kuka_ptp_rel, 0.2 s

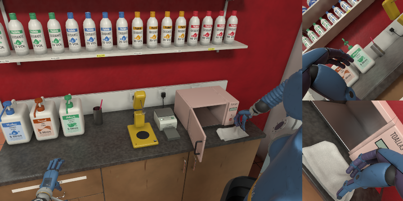R joints 29 128 -87 124 5 -15 114, 208 -786 942, -3 2 -100, 84 -54 -4, 41, tips 15 14 144, 23 69 142, 6 69 142, -11 69 138. L joints 40 20 -26 66 109 -45 -76, 938 119 926, 42 -64 -65, -35 54 -76, 116, tips 15 27 139, 23 -111 142, 6 -111 142, -10 -112 137. Torso joints 475. Camera 176 569 1821, 42 -76 -50, -87 -49 3

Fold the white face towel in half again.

R: PTP_REL {A1 -1.10, A2 -0.30, A3 1.69, A4 1.91, A5 6.10, A6 -5.53, A7 0.62}
R: GRIP(40.6)
L: PTP_REL {A1 -0.01, A2 0.05, A3 -0.02, A4 0.13, A5 -0.04, A6 0.05, A7 0.10}
